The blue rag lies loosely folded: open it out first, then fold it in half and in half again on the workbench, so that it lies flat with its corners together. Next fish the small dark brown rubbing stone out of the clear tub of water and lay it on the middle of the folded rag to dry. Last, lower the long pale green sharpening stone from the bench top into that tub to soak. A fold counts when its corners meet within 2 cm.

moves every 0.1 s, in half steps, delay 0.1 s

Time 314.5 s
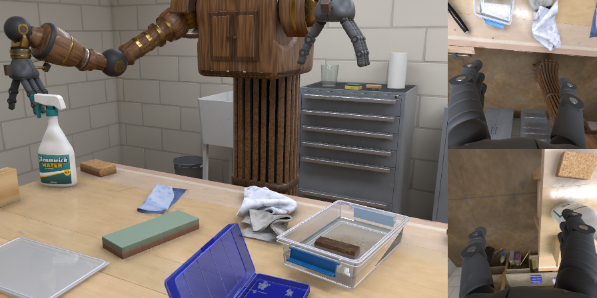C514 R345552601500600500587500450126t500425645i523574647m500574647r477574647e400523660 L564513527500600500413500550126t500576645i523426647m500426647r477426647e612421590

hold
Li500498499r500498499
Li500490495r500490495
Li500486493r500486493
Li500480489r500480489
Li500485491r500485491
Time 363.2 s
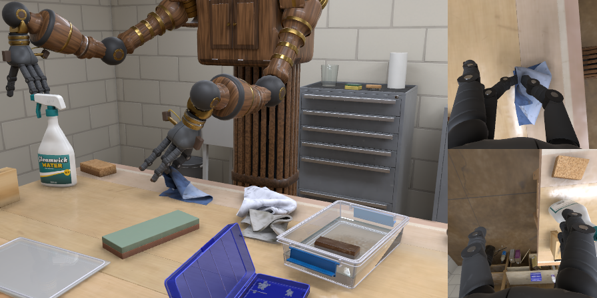C514 R345542601500600500587500450126t500425645i523574647m500574647r477574647e400513660 L463587548458588522562511578000t500506645i523417644m500490646r477422645e534542607

L508518485502498499500
L517518479503496497500
L526516476503494495500
L532516474504492493500
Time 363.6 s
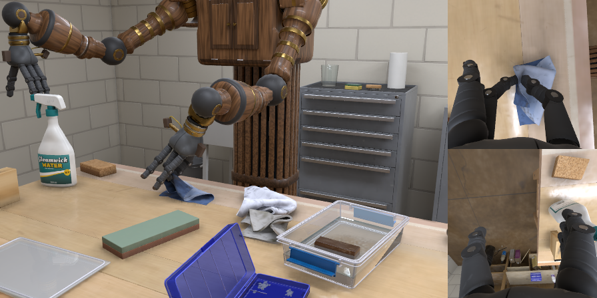C514 R345542601500600500587500450126t500425645i523574647m500574647r477574647e400513660 L466591544459588523561508579000t500506645i523417644m500490646r477422645e535541604

L531514477506488490500
L529512479507486490500
L529512484507486490500
L525510487506488490500
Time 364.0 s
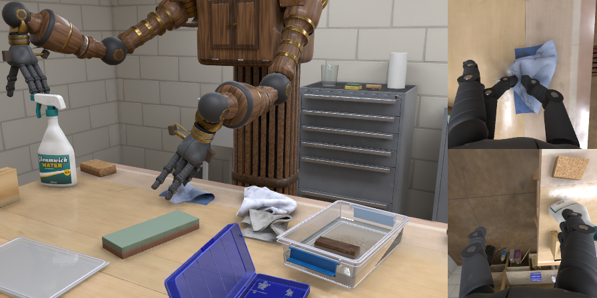C514 R345542601500600500587500450126t500425645i523574647m500574647r477574647e400513660 L473594540463590524554500584000t500506645i523417644m500490646r477422645e538540600

L516504491503492495500
L506500498
hold
hold
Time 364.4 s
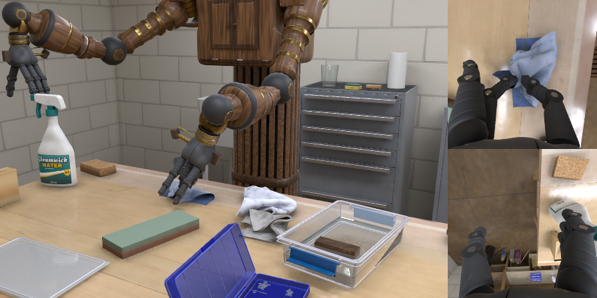C514 R345542601500600500587500450126t500425645i523574647m500574647r477574647e400513660 L475595538465590524549497587000t500506645i523417644m500490646r477422645e540539598

hold
hold
L505474517496500499500
L508450535489500499500
L514442550484500502500
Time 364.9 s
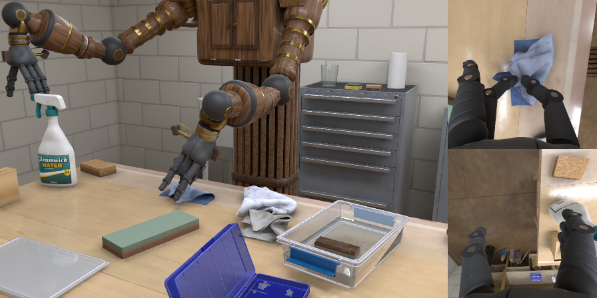C514 R345542601500600500587500450126t500425645i523574647m500574647r477574647e400513660 L476592540465591521549499587000t500506645i523417644m500490646r477422645e540541600

L523446558483500507500
L531454566480500510500
L537468573477500513500
L542494575475502515500
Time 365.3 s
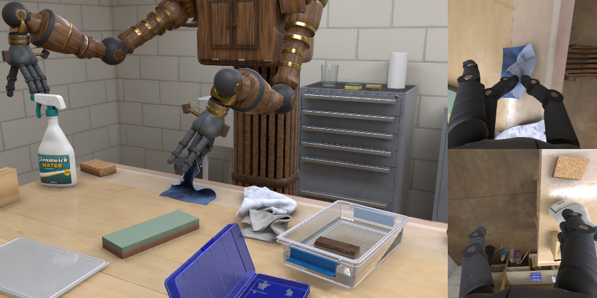C514 R345542601500600500587500450126t500425645i523574647m500574647r477574647e400513660 L481581553460591507549515586000t500506645i523417644m500490646r477422645e544550617

L540518576475502515500
L539538570475502515500
L534548561477500515500
L529554552479500512500
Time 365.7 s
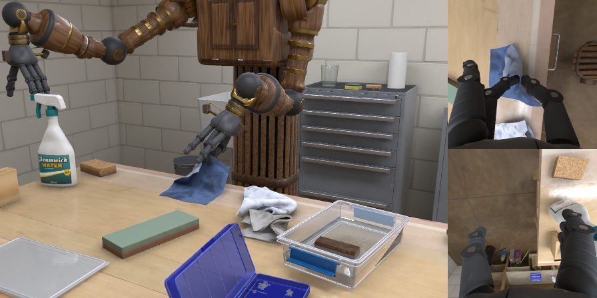C514 R345542601500600500587500450126t500425645i523574647m500574647r477574647e400513660 L489586568449586491547536581000t500506645i523417644m500490646r477422645e555556644

L527552542482500509500
L515532525489500505500
hold
L500500500
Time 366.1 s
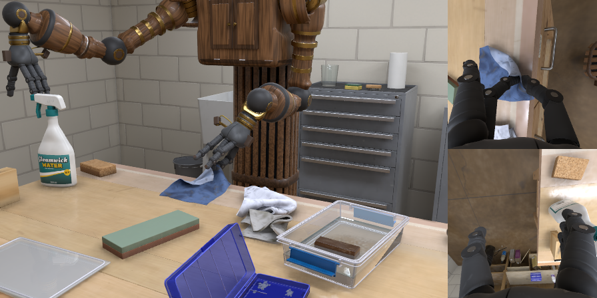C514 R345542601500600500587500450126t500425645i523574647m500574647r477574647e400513660 L493594575445581482544547576000t500505645i523417644m500490646r477422645e564555662

hold
hold
hold
hold
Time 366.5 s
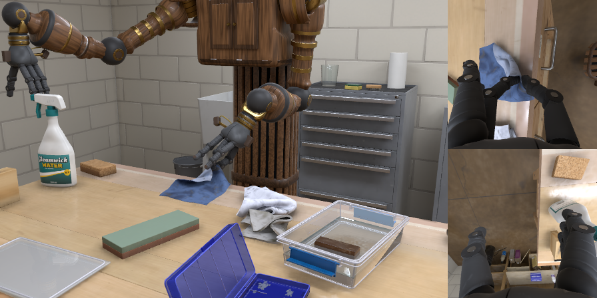C514 R345542601500600500587500450126t500425645i523574647m500574647r477574647e400513660 L493594575445581482544547576000t500505645i523417644m500490646r477422645e564556662

hold
L500500500
hold
hold
L501504504481522497500
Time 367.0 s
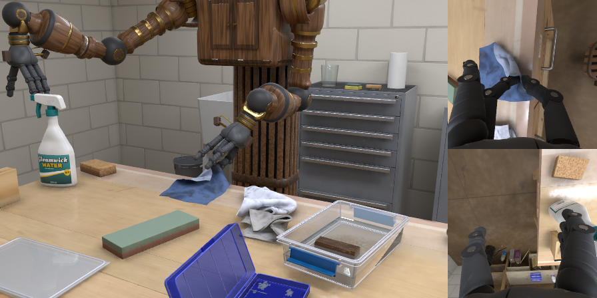C514 R345542601500600500587500450126t500425645i523574647m500574647r477574647e400513660 L493594575445581482544547576000t500505645i523417644m500490646r477422645e564556662

L502510506461544494500
L502512508454552492500
L500510506452554491500
L500510506454554490500
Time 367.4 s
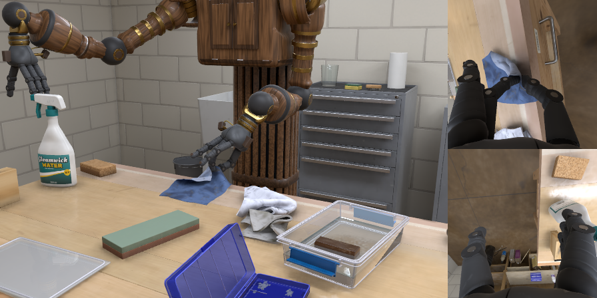C514 R345542601500600500587500450126t500425645i523574647m500574647r477574647e400513660 L493596576442578477566561544000t500505645i523417644m500490646r477422645e566555666

L502510506453552488500
L502510506453550488500
L502510508451550489500
L502510506451550487500
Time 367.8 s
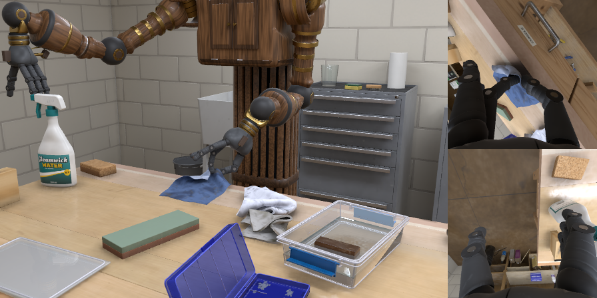C514 R345542601500600500587500450126t500425645i523574647m500574647r477574647e400513660 L493598577439575473579561493000t500505645i523417644m500490646r477422645e568554669

L502510506454546486500
L501506504471528492500
hold
L500500500500502500500
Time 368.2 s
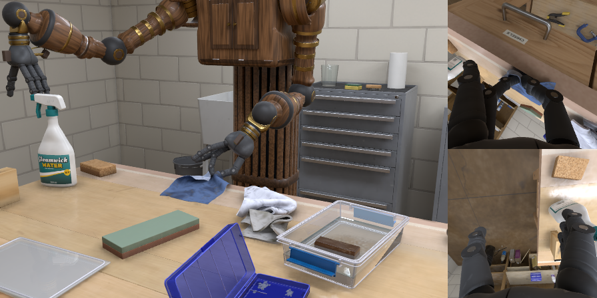C514 R345542601500600500587500450126t500425645i523574647m500574647r477574647e400513660 L494600578437572470576549457000t500505645i523417644m500490646r477422645e569553671

hold
L501500502500500500500
hold
hold
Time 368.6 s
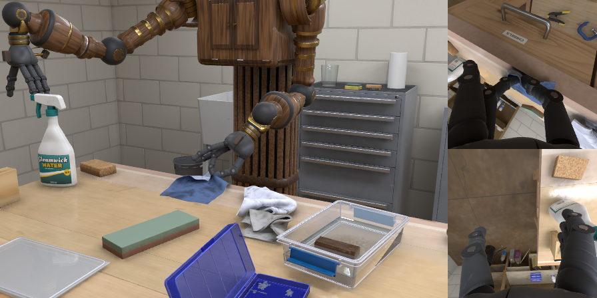C514 R345542601500600500587500450126t500425645i523574647m500574647r477574647e400513660 L493600578437572471576548457000t500505645i523417644m500490646r477422645e569553671

hold
L504510513490508501500
L507522525481516499500
L508532529479520498500
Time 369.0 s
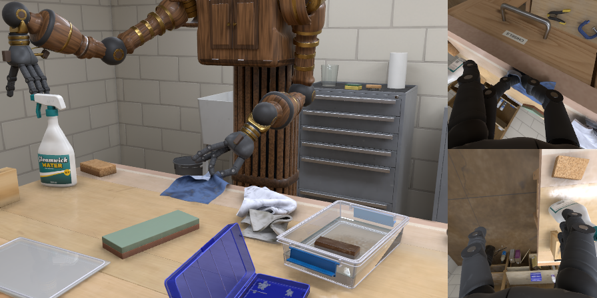C514 R345542601500600500587500450126t500425645i523574647m500574647r477574647e400513660 L494602580436571470574546451000t500505645i523417644m500490646r477422645e571552674

L507538525479522493500
L505544519478522490500
L503540512480522489500
L502526506488514493500
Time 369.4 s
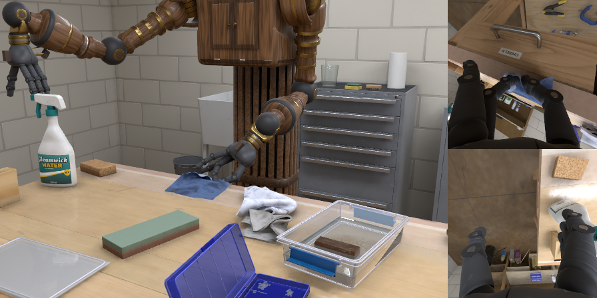C514 R345542601500600500587500450126t500425645i523574647m500574647r477574647e400513660 L495609584435569469568535435000t500505645i523417644m500490646r477422645e572551677

hold
hold
hold
hold
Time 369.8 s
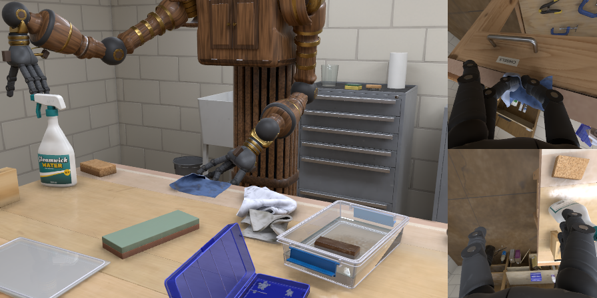C514 R345542601500600500587500450126t500425645i523574647m500574647r477574647e400513660 L495613585435570469565529429000t500505645i523417644m500490646r477422645e572551676

hold
hold
L502500499511478516500
L502500501521458531500
L504500501525452539500
